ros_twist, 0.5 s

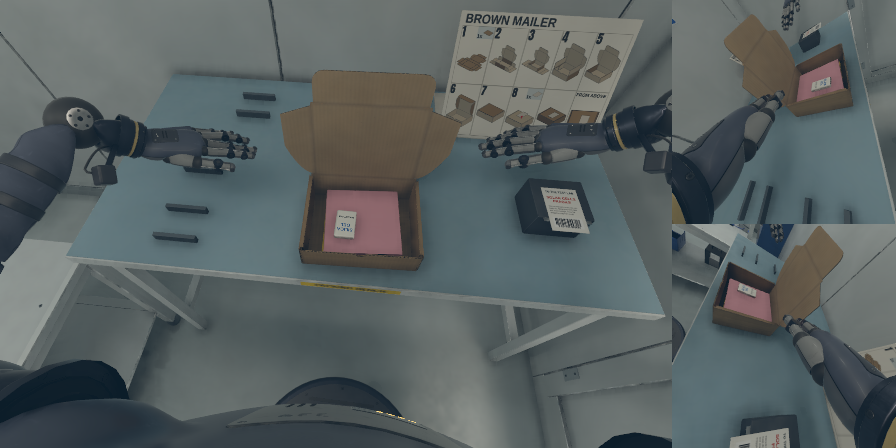R 568 -314 978, -4 9 -99, 37 93 7, 30, tips 56 104 75, 27 144 97, 4 154 102, -17 145 98, -40 122 85. L 502 305 965, 6 -17 -98, -50 85 -17, 28, tips 55 -104 74, 26 -144 97, 4 -150 106, -18 -144 97, -40 -123 86. Base. Head 7 58. Camera 118 9 1475, 52 6 -85, 12 -99 0

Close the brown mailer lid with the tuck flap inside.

right_twist: {linear: {x: 0.119, y: 0.046, z: -0.015}, angular: {x: 0.26, y: -0.10, z: 0.04}}
right_gripper: {position: 0.029}
right_thumb: {thumb_x: 0.000, thumb_y: 0.000, thumb_z: 0.000}
right_index: {index_x: 0.000, index_y: 0.000, index_z: 0.000}
right_middle: {middle_x: 0.000, middle_y: 0.000, middle_z: 0.000}
right_ring: {ring_x: 0.000, ring_y: 0.000, ring_z: 0.000}
right_little: {little_x: 0.000, little_y: 0.000, little_z: 0.000}
left_twist: {linear: {x: 0.191, y: -0.016, z: 0.007}, angular: {x: -0.10, y: 0.02, z: -0.19}}
left_gripper: {position: 0.027}
left_thumb: {thumb_x: 0.000, thumb_y: 0.000, thumb_z: 0.000}
left_index: {index_x: 0.000, index_y: 0.000, index_z: 0.000}
left_middle: {middle_x: 0.000, middle_y: 0.000, middle_z: 0.000}
left_ring: {ring_x: 0.000, ring_y: 0.000, ring_z: 0.000}
left_little: {little_x: 0.000, little_y: 0.000, little_z: 0.000}
cmd_vel: {linear: {x: 0.000, y: 0.000}, angular: {z: 0.000}}
head: {pan: 0.00, tilt: 0.00}
